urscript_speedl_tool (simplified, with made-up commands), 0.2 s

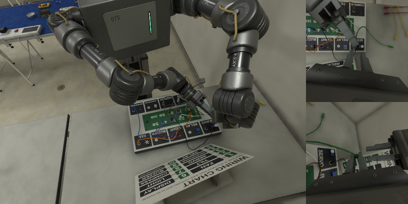R 228 644 371, 71 36 -60, 10 -90 -42, 11. L 243 618 330, 0 91 41, 100 0 0, 22. Base. Camera 831, -5 82 57, 100 6 0

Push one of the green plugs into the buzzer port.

right: speedl(in_tool([0.000, 0.000, 0.000, 0.00, 0.00, 0.00]), a=5)
right: rq_move(255)
left: speedl(in_tool([0.072, 0.115, -0.092, -0.25, -0.17, 0.62]), a=5)
left: rq_move(204)
set_base([0.000, 0.000, 0.00])
